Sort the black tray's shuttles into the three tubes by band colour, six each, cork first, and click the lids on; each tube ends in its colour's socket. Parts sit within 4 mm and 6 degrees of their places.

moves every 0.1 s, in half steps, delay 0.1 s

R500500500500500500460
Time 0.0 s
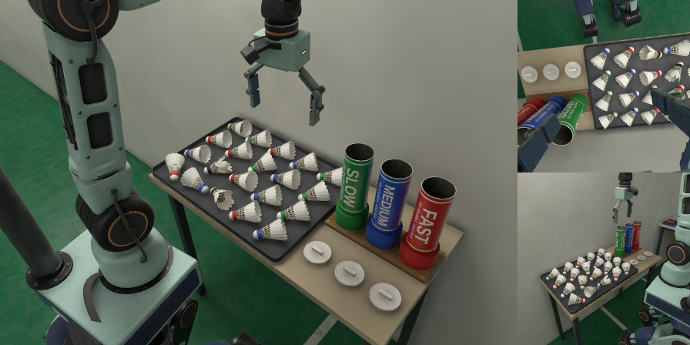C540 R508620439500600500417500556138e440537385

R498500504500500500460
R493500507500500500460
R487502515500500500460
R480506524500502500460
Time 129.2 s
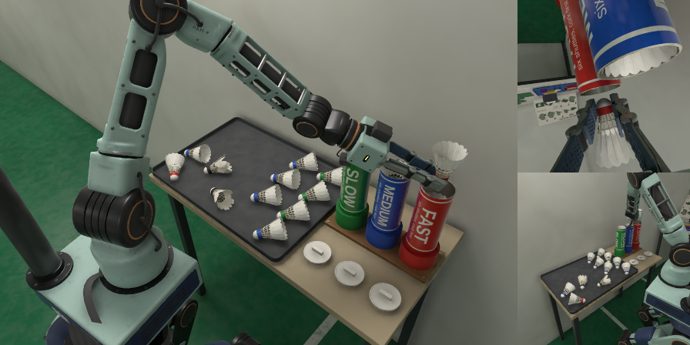C540 R583642406588541474528500596025e456556425

R500502502500500500540
R500500500500500500540
R500500500500500500540
R500500500500500500540
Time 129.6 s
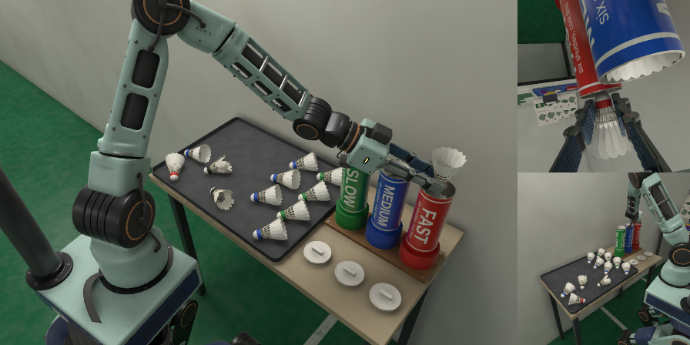C540 R583643406588541474528500596041e457556425

R500500500500500500528
hold
hold
hold
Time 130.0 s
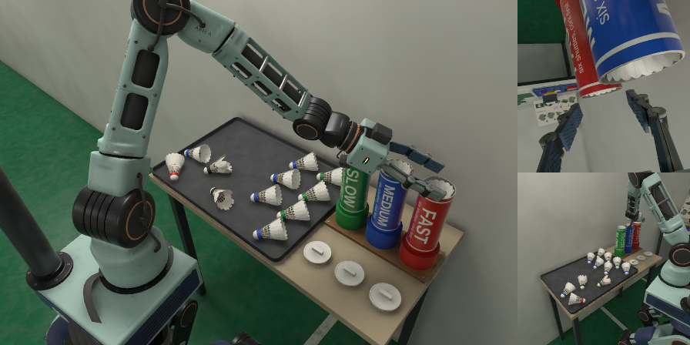C540 R583643406588541474528500596076e457556425

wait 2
R500496502
R500488502e499488484
R496476504e494478471
R490468505
R477462516502500504500
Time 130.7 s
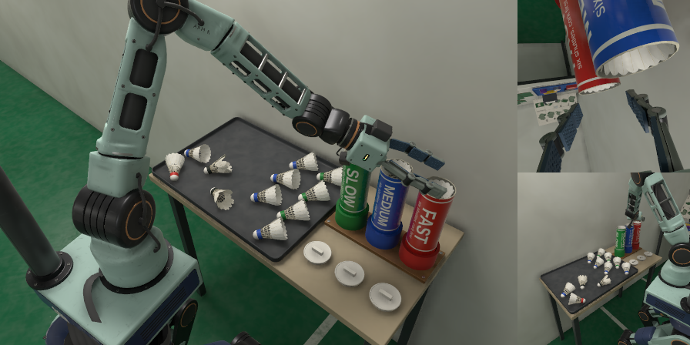C540 R583639407588541474528500596076e455552421

R466460527501500506500
R451462538503498510500
R438470547503498516464
R427480554504498522500
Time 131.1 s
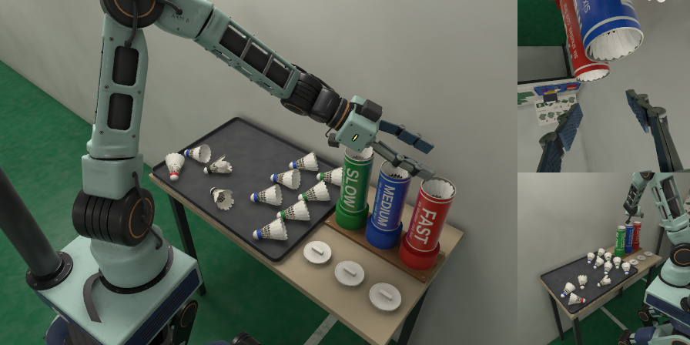C540 R574631414585546476527500596076e445545411

R421490562506498527500
R418498565505500531500
R416506567507498535500
R418514567509498537500
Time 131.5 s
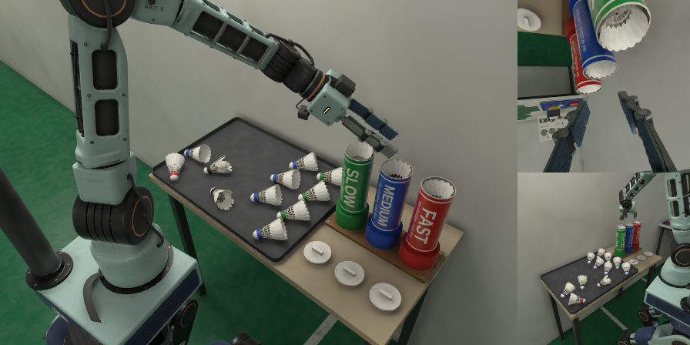C540 R556629427574564479526502597040e440540399

R423518562509498537500
R421522560507498537500
R419524553507498537500
R424528546509498537500
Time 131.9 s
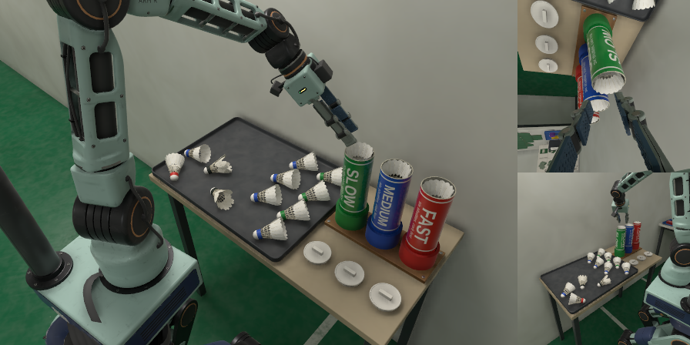C540 R539633440555582485523503597040e440539398

R424532544509496537500
R424536540509498537500
R423540538509498537500
R421548535509498539500
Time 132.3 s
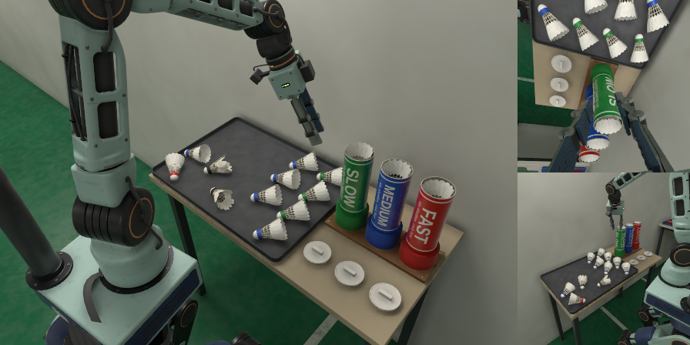C540 R522639449532594491520502598040e441540399

R421554531507498537500
R421558528507498535500
R420566525507498535500
R426572524507498535500
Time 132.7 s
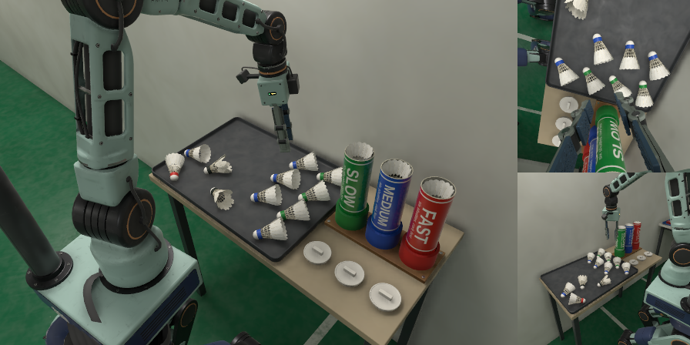C540 R505651456506600497517502598040e444542404

R434578523507498531500
R440584517508498527500
R451586512506498521500
R465586507503500514500
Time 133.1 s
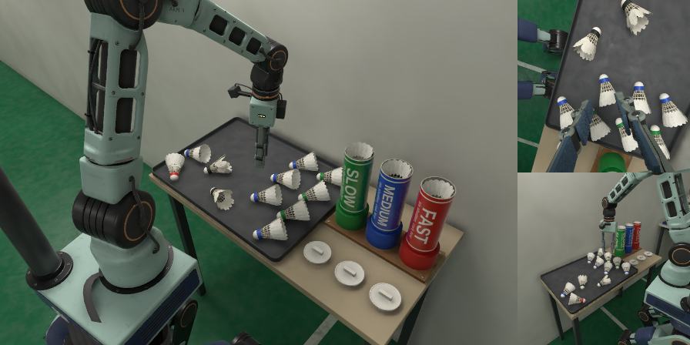C540 R491668460485599502515500599040e451547412

R477582506501500508500
R488570503502500504500
R496560500
R500554500
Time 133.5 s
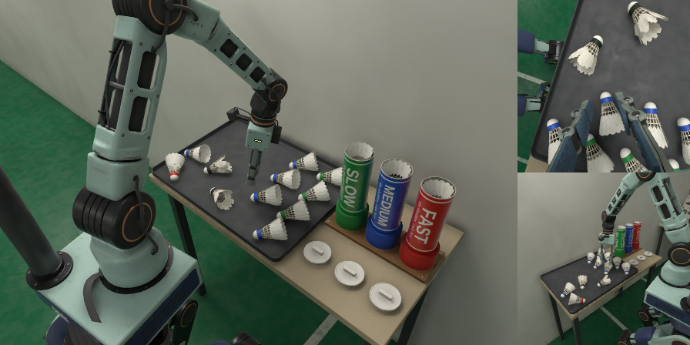C540 R486685461479598503515501599040e457553420

R500546500
R500540498
R500540498
R500538500
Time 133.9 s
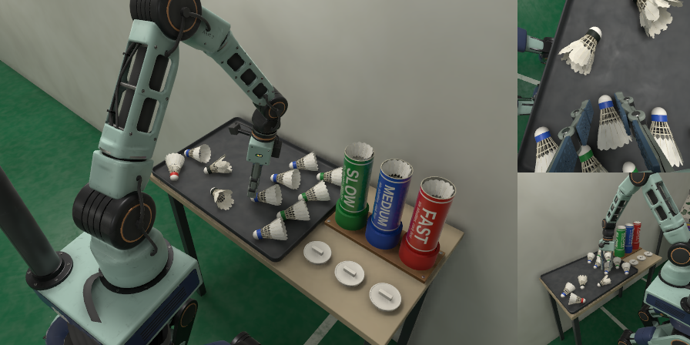C540 R486695461479598503515500599040e461557425

R500534500
R500526500
R500516500
R500506500
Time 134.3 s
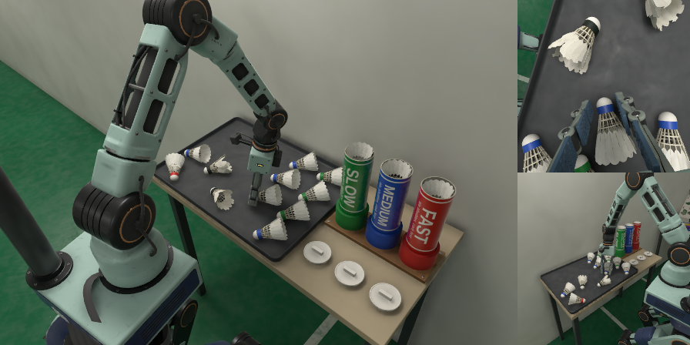C540 R486702461480598503515500599040e464560427

hold
R500500500500500500481
hold
hold
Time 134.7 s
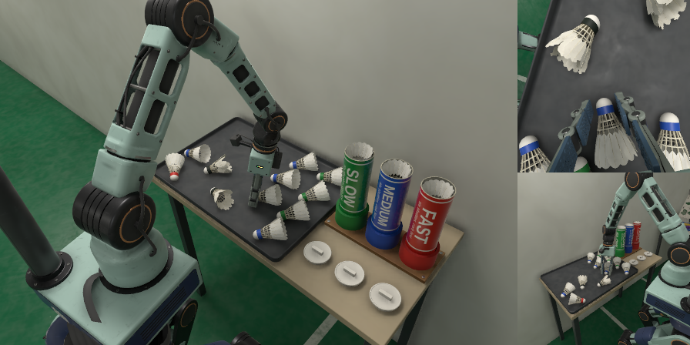C540 R486702461480598503515500599034e464561427

hold
hold
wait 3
R500494500
R500486500
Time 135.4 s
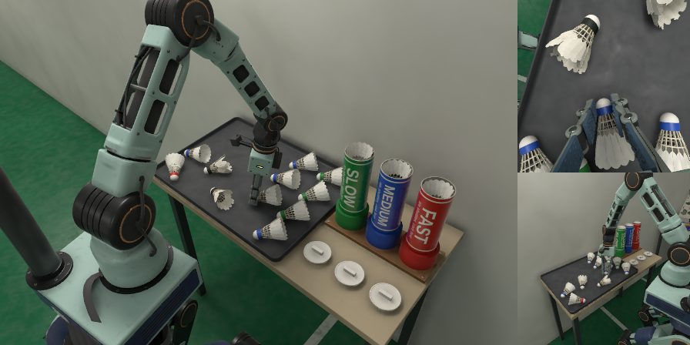C540 R486702461480598503515500599025e464560427

R500474500
R502464500
R502450500
R502438498
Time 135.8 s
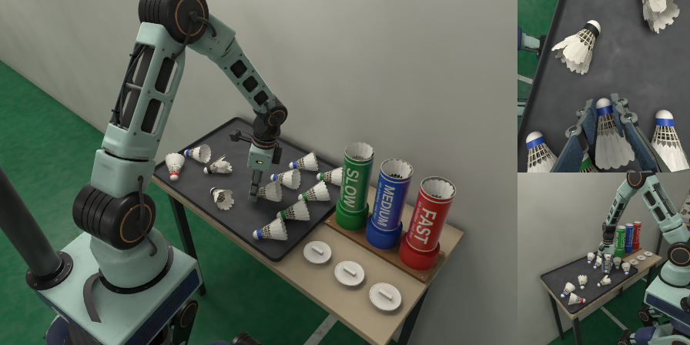C540 R487696461480598503515500599025e460556424

R504422498498500496500
R510414501497500492500
R520406502495502484500
R532406501494504477500
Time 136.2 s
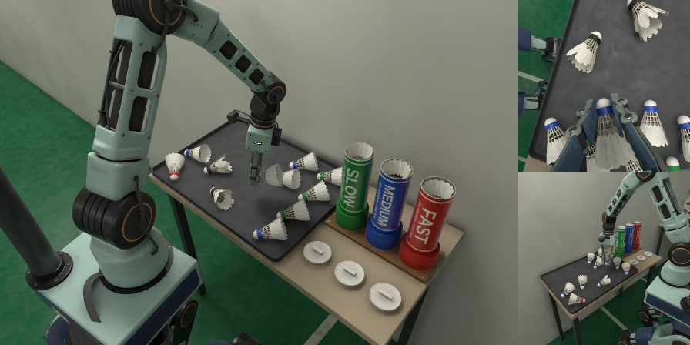C540 R488678461485599502516500599025e451548415

R542408498492504471500
R552414496491504467500
R559420493489504465500
R563428489489504463500
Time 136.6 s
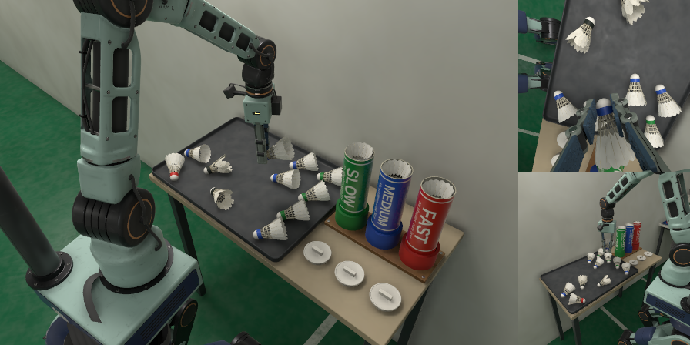C540 R498659460506600497519501598025e442542407

R565438485489504463500
R568444482489504463500
R570450476489504463500
R570454474491504463500
